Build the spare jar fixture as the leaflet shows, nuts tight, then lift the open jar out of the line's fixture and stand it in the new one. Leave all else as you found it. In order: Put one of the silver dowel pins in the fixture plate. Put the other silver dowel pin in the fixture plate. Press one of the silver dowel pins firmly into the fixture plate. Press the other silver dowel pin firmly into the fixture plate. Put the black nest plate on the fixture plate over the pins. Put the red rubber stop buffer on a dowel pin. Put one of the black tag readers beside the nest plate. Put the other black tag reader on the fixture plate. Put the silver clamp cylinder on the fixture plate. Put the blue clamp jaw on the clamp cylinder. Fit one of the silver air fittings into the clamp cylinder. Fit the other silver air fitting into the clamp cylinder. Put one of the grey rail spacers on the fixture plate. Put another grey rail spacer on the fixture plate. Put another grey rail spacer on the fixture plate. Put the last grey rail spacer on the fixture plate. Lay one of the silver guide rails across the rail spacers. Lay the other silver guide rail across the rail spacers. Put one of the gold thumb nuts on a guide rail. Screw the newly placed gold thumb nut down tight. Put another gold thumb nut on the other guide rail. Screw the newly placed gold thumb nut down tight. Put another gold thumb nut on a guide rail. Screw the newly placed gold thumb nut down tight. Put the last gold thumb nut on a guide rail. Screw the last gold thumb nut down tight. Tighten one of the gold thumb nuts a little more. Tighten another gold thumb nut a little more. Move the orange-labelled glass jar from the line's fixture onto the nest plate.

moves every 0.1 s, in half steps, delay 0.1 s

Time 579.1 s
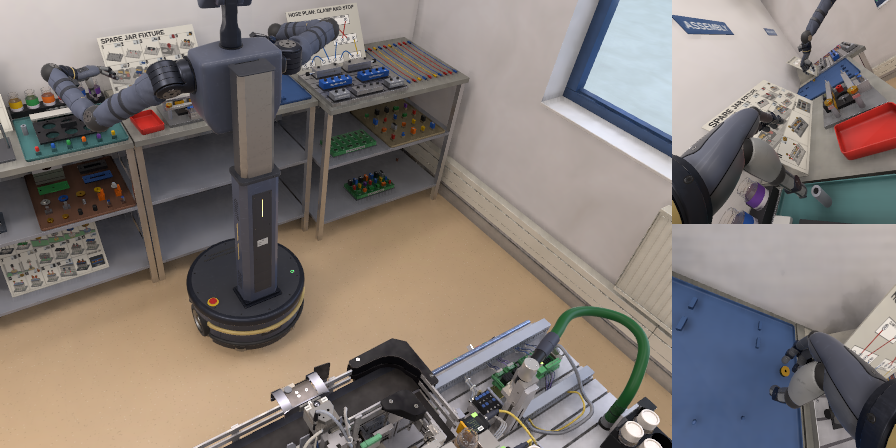C541 R446788875500600499483501598025t515519625i515574625m507544574r490540566l479539560e508714800 L287775760533586538444550434096t515512623i521394624m504394625r487393622l472396602e310760675

R534524553
R519538533
R509546515
R503542505
R502530501
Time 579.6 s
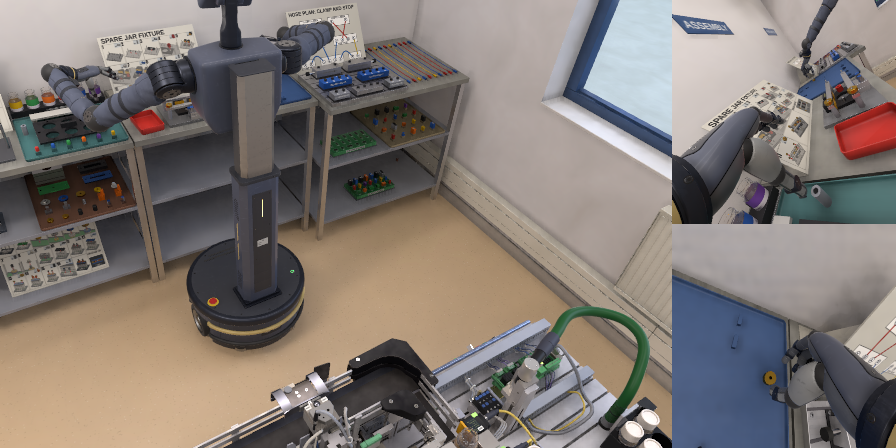C541 R453798884500600499483501598025t515519625i515574625m507544574r490540566l479539560e504719802 L287775760533586538444550434096t515512623i521394624m504394625r487393622l472396602e310760675

R500516500
hold
hold
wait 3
R501502498
R504508498
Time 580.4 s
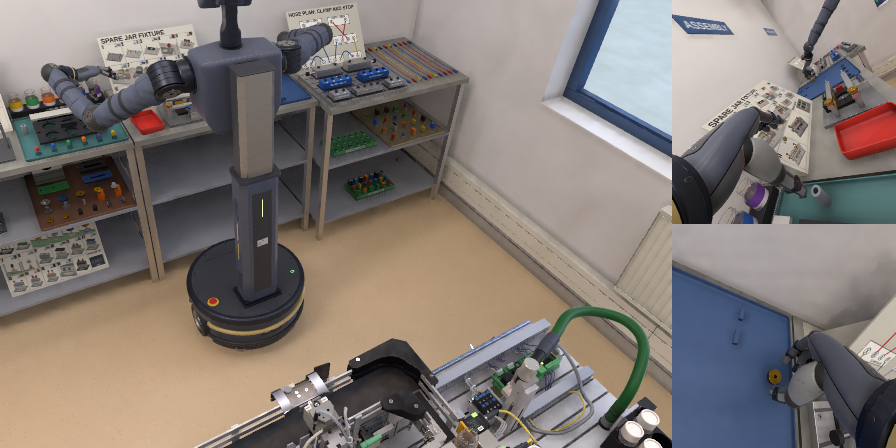C541 R453801885500600499483501599025t515519625i515574625m507544574r490540566l479539560e503720803 L287775760533586538444550434096t515512623i521394624m504394625r487393622l472396602e310760675

R504510498
R503510497
R501510498
R501510498
R500510500
